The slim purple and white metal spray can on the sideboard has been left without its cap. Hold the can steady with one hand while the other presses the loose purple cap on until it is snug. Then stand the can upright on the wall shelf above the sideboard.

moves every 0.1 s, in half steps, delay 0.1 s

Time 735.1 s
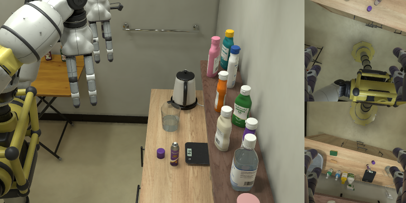C536 R440684531500600500478500598202t529383735i529616735m471616735r471384735e371658455 L445697631500600500521500402202t529617735i529383734m471383734r471617734e361670692

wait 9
R502502502t500501500 Lt500499500i500501500m500501500r500499500
R507510505504500501500e517506482 L504506501500496500500
R514520509508498500500i500499500m500499500r500501500e537514462 L510512500500492500500
R527534513515498501500t500505502i500492503m500492503r500508503e556524444 L518520500500488500500t500494502i500508503m500508503r500492503
R535546520521498502500t500503500i500496500m500496500r500504500e571534428 L523526502500486500500t500496500i500504500m500504500r500496500
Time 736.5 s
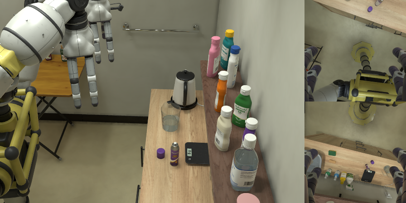C536 R442687533501600503478497597202t529384735i529616735m471616735r471384735e377660449 L446699631500600500525500403202t529616735i529384735m471384735r471616735e361670692

R542558526527498503500t500508503i500488504m500488504r500512504e586548411 L527534503500482500500t500492503i500513504m500513504r500487504
R547566529534498505500t500501499i500500498m500500498r500500498 L531540502500478500500t500499499i500500499m500500499r500500499
R549570529536498507500t500503501i500495502m500495502r500505502 L533542501500476500500t500499500i500502500m500502500r500498500e519514512
R547568531538500507500t500511502i500483503m500483503r500517503 L531542504500476498500t500492502i500513503m500513503r500487503e527520521
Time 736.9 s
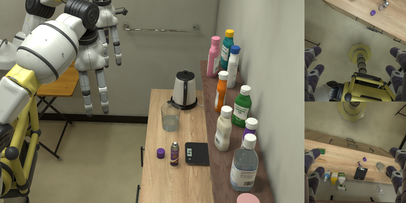C536 R451700539499598521477479595191t529391736i529608737m471608737r471392737e392669433 L452707631499600501540501408191t529609736i529393737m471393737r471607737e364672692

R544566536538502507500t500500499i500500499m500500499r500500499 L531542504500478498500t500497499i500500498m500500498r500500498
R540562535538504507500t500507501i500490502m500490502r500510502 L531544502498478498500i500499498m500499498r500501498
R539558531538506507500t500497497i500508496m500508496r500492496 L533542500498478498500t500501497i500495496m500495496r500505496
R536554527538508509500t500505500i500495500m500495500r500504500 L533542500500476500500t500498500i500503500m500503500r500497500
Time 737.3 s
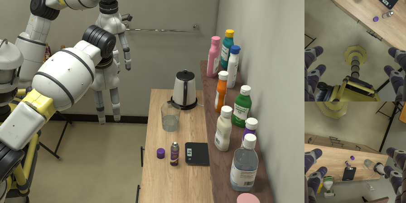C536 R460713548495590544480456587178t529396737i529600738m471600738r471400738e400679419 L459716632500600500555500417185t529606735i529395735m471395735r471605735e368674694

R534552528538508509500t500499498i500506497m500506497r500494497 L533542500500476500500t500485503i500520504m500520504r500480504e521512504
R533550524537510509500t500506500i500497500m500497500r500503500 L532542498500478498500t500495500i500504500m500504500r500496500e527520515
R529548525535510509500t500515501i500484502m500484502r500517502 L531542500500478498500i500500499m500500499r500500499
R527546523535512511500t500502499i500500498m500499498r500501498 L531542500500476498500t500501499i500499499m500499499r500501499
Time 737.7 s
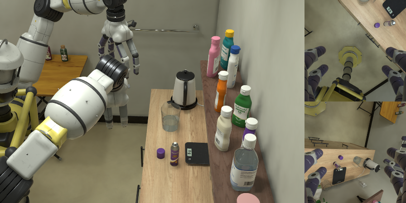C536 R466723555493576565488435575175t529400736i529600736m471600736r471400736e407690406 L465725632499600500569501428166t529597736i529405737m471405737r471595737e373677695

R528544519535512511500t500497499i500505498m500505498r500494498 L531542500500476498500t500501499i500500498m500500498r500500498
R528540517533514512500t500501499i500500499m500500499r500500499 L530542498500478498500t500498500i500503500m500503500r500497500
R524538518531514512500t500500499i500500499m500501499r500499499 L528542498500478498500t500487501i500518501m500518501r500482501e520514506
R522540518531514514500t500507501i500488501m500488501r500513501 L528542498498476498500t500494500i500503500m500503500r500497500e527524515
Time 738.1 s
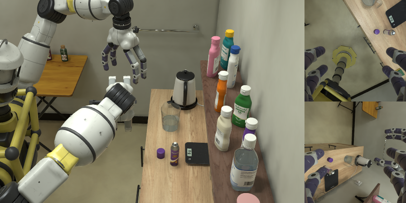C536 R472731560494559581500419559166t529405735i529597736m471596736r471403736e412703395 L472734632499600501581501442167t529597735i529404735m471404735r471596735e377679694

R523540514529516514500t500499500i500500499m500500499r500500499 L528542498498478498500i500501499m500501499r500499499
R523540512529516514500t500507501i500494501m500494501r500506501 L528544498500478500500t500498500i500504500m500504500r500495500
R518536511528516517500t500500499i500502499m500502499r500498499 L526542497500478500500t500486501i500523501m500523501r500477501
R520538508528518517500t500504500i500491500m500491500r500509500 L528542496500476498500t500497499i500502499m500502499r500498499
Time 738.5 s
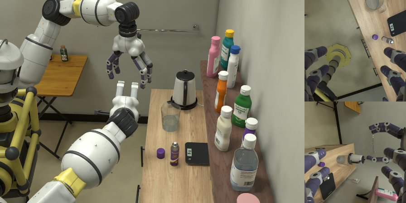C536 R477739564498541591515410541157t529409736i529591736m471591736r471409736e417716387 L478743631499600500590501457150t529589735i529413736m471413736r471586736e382682694

R522540510526518517500t500499499i500500499m500500499r500500499 L528544498500476498500t500495499i500504499m500504499r500497499e520516506
R520542508526518517500t500507501i500490501m500490501r500509501 L524544497500476498500t500503499i500490498m500490498r500510498e527526515
R520542506524518518500t500501499i500502499m500502499r500498499 L526544497500478498500
R519542504524520518500t500506500i500490500m500490500r500510500 L526544497500478498500t500500499i500499500m500499500r500501500
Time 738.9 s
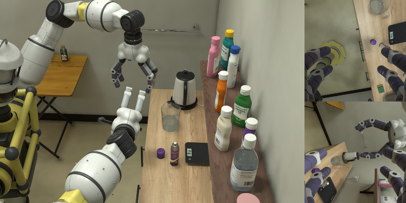C536 R481746567506524597531407522147t529412735i529585736m471585736r471414736e420729381 L484752631499600500597501474140t529584735i529418735m471418735r471582735e387686695

R519544502524520520500t500500499i500502499m500502499r500498499 L527544494500478498500t500498500i500501500m500501500r500499500
R518548500522518520500t500507500i500489500m500489500r500511500 L527542492500478498500t500495500i500501500m500501500r500499500e522516500
R519552502522518520500t500501500i500502500m500502500r500498500 L527544494500476498500t500492500i500506500m500506500r500494500
R518552500520520520500t500502500i500500499m500500499r500500499 L527544494498476498500t500496500i500505500m500505500r500495500
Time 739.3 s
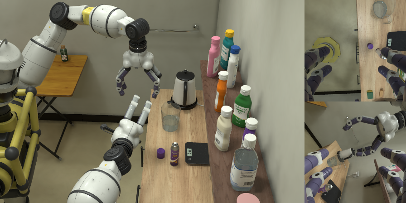C536 R486756568519509598547412499136t529418735i529579735m471579735r471421735e424745377 L490763629500600501600500494135t529579734i529418735m471418735r471582735e392688694

R516554499520520520500 L527542491498478498500e525520501
R516554497518518521500t500503500i500499500m500499500r500501500 L526540489500478498500t500498500i500507500m500507500r500492500e532528506
R518560496518518521500t500506500i500491500m500491500r500509500 L526544489500478498500t500501500i500503500m500503500r500497500
R516562499518518521500t500503500i500496500m500496500r500504500e516618499 L524544489500478498500t500498500i500504500m500504500r500496500
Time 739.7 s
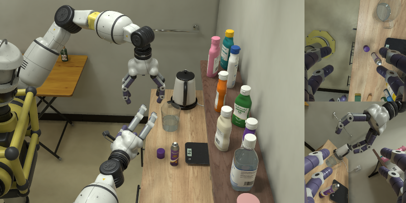C536 R490765567530502595557420484137t529418735i529581734m471581734r471418734e428765375 L495771627500600500600500509126t529577734i529425735m471425735r471575735e399693693

R514564497519520523500t500504500i500492500m500492500r500508500 L524542487500478500500t500497500i500502500m500502500e520510486
R512568498517520523500t500513500i500481500m500481500r500518500 L523544485500476500500t500496500i500504500m500504500r500496500
R512564498517520523500t500502500i500499500m500499500r500501500 L527538484500476498500t500496500e525508495
R507578496517520525500t500502500i500495500m500495500r500505500 L522548485500476498500t500495500i500505500m500505500r500495500e529532504
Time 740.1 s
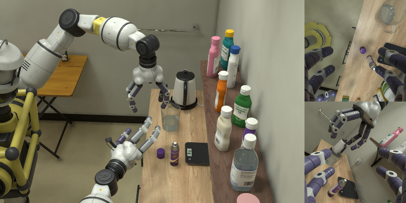C536 R494778567544498590566433466112t529429735i529567735m471567735r471433735e431785376 L500780625499600500596501527120t529574734i529428735m471428735r471572735e404696690

R510576498515520525500t500497500i500508500m500508500r500492500 L527546484500476498500t500495500
R510576498515520523500t500502500i500502500m500502500r500498500 L525546483498478498500t500495500i500505500m500505500r500495500
R504574497513518524500 L523544481498478498500t500495500i500504500m500504500
R504578497513518526500t500504500i500498500m500498500r500502500e500576522 L523544483500478498500t500493499i500511499m500511499r500489499
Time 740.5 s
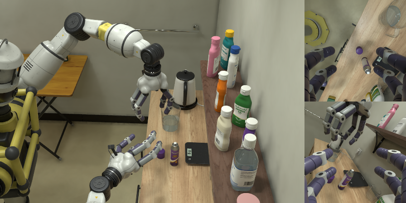C536 R496795565558498582571452449118t529428735i529571735m471571735r471428735e432804380 L506791620499600500589501545108t529567734i529433735m471433735r471566735e410700687

R502578498513518526500t500505500i500491500m500491500r500509500 L525546483500476498500t500497500i500503500m500503500r500497500e526522487
R497578496511518526500t500503500i500497500m500497500r500503500 L524544479500476498500t500492499i500511499m500511499r500489499e532534496
R495578497510518529500t500508499i500489499m500489499r500511499e493584528 L525544481500476498500t500497501i500501501m500501501r500499501
R496576499510518529500t500503500i500499500m500499500r500501500e482606534 L524542479500478498500t500493500i500511499m500511499r500490499
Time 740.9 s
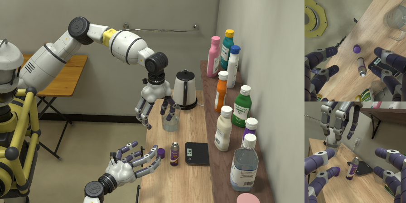C536 R497810564566503575572470437108t529432735i529566735m471566735r471434735e431819384 L510799617499600500581500559093t529560734i529441734m471442734r471559734e416706684

R493576497510516529500t500505500i500491500m500491500r500509500e473618538 L522544477500478498500t500498501i500500501m500500501r500500501
R491572498509516527500t500501500i500502500m500502500r500499500 L522542477500478498500t500494499i500509499m500509499r500491499
R487568498509514525500r500499500e472592532 L519540484500480498500t500499501i500498501m500498501r500502501
R487552498508512519500i500503500m500503500r500497500e470584533 L520532486500484498500t500500501i500499500m500499500r500500501
